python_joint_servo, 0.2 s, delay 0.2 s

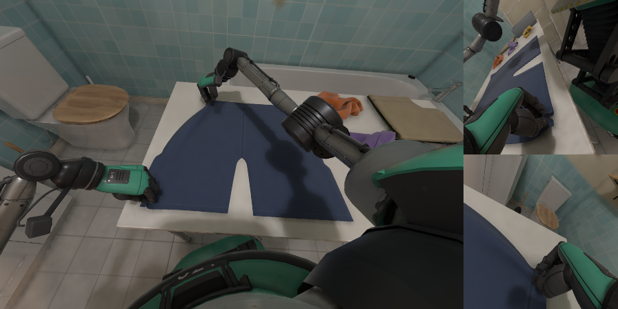R joints 66 17 -38 45 63 -63 -41, 691 -147 18, 2 0 -100, 66 75 1, 1, tips 16 32 124, 21 47 125, 4 48 126, -12 48 122, -27 49 109. L joints 16 40 -20 123 76 -90 -56, 340 125 19, 0 -1 -100, 16 99 -1, 0, tips 16 -41 124, 22 -55 125, 5 -54 127, -13 -47 122, -27 -49 110. Torso joints 230. Base. Head -20 49. Camera 131 -27 468, 51 -23 -83, -34 -94 5
right.servo_j([1.158, 0.292, -0.664, 0.789, 1.105, -1.099, -0.720])
right.gripper.move(0.001)
right.move_thumb(0.016, 0.032, 0.124)
right.move_index(0.021, 0.047, 0.125)
right.move_middle(0.004, 0.048, 0.126)
right.move_ring(-0.012, 0.048, 0.122)
right.move_little(-0.027, 0.049, 0.109)
left.servo_j([0.276, 0.704, -0.347, 2.149, 1.327, -1.570, -0.978])
left.gripper.move(0.000)
left.move_thumb(0.016, -0.041, 0.124)
left.move_index(0.022, -0.055, 0.125)
left.move_middle(0.005, -0.054, 0.127)
left.move_ring(-0.013, -0.047, 0.122)
left.move_little(-0.027, -0.049, 0.110)
torso.move(0.230)
base.move(0.000, 0.000, 0.000)
head.move(-0.352, 0.851)

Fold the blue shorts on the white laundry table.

right.servo_j([1.124, 0.372, -0.668, 0.979, 1.053, -1.128, -0.605])
right.gripper.move(0.000)
right.move_thumb(0.021, 0.075, 0.101)
right.move_index(0.018, 0.024, 0.112)
right.move_middle(0.006, 0.035, 0.118)
left.servo_j([0.365, 0.690, -0.349, 2.197, 1.377, -1.646, -0.873])
left.move_thumb(0.021, -0.083, 0.098)
left.move_index(0.019, -0.031, 0.113)
left.move_middle(0.005, -0.037, 0.118)
left.move_ring(-0.012, -0.047, 0.122)
left.move_little(-0.028, -0.049, 0.110)
